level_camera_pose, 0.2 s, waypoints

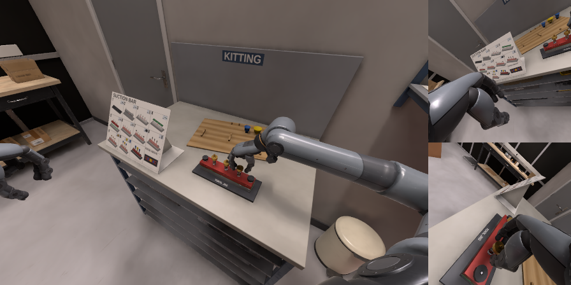R 104 456 414, 1 100 0, -90 1 44, 33, tips 17 22 124, 26 71 125, 6 71 125, -13 40 66. L -404 283 210, 0 100 0, 0 0 -100, 32, tips 17 -22 124, 26 -71 124, 6 -71 124, -13 -40 67. Base. Head -17 38. Camera 1412, 0 62 78, 100 0 0
R526614354501600500410501544033t500500500i500500500m500500500r500500500 L399571302500600500500500400032t500500500i500500500m500500500r500500500 B500500500 E500500

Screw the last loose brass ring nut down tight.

R526614354500600500400500500033 L399571303500600500500500400032r500500499
